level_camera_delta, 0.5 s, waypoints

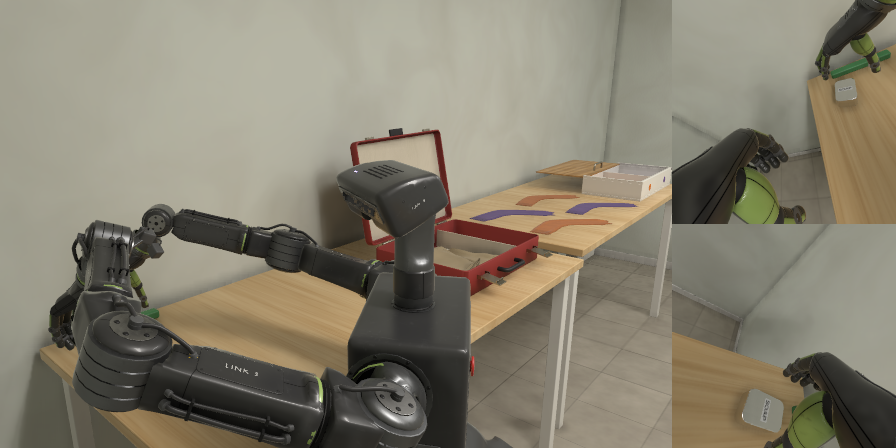R -502 501 1148, -6 99 13, -93 0 -37, 92, tips 15 -7 124, 21 100 125, 4 100 125, -13 101 122, -28 99 105. L -435 448 885, 9 99 7, 92 -6 -39, 56, tips 15 -11 124, 21 -82 125, 4 -82 125, -13 -83 121, -28 -85 109. Base. Camera 628, -1 26 96, 100 2 0

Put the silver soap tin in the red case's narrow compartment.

R470553520512474505499t500500500i500500500m500501500r500499500l500502499 L500500500500500500501t500501500i500500500m500500500l500500500 B500500500
